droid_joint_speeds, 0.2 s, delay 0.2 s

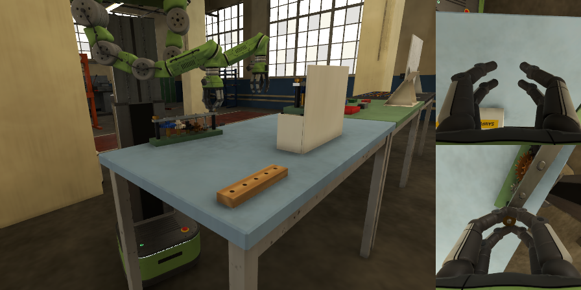R joints -59 18 36 56 125 142 -31, 343 239 982, 0 0 -100, -82 -57 0, 0, tips 19 -5 147, 18 3 145, -18 7 147, -18 0 144. L joints 65 -13 82 45 118 151 -22, 263 585 1044, 1 0 -100, -26 97 0, 38, tips 18 27 147, 18 -27 146, -18 -27 147, -18 27 147. Torso joints 809. Base. Camera 1320 -308 1118, -83 48 -27, 51 86 -3

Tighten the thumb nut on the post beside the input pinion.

[0.00, 0.00, 0.00, 0.00, 0.00, 0.00, 0.00, 0.73, -0.001, -0.055, 0.006, 0.000, 0.064, 0.010, 0.000, 0.057, 0.010, 0.000, -0.051, 0.010, 0.00, 0.00, 0.00, 0.00, 0.00, 0.00, 0.00, 0.70, 0.000, 0.000, 0.000, 0.000, 0.000, 0.000, 0.000, 0.000, 0.000, 0.000, 0.000, 0.000, 0.000, 0.000, 0.000, 0.00]
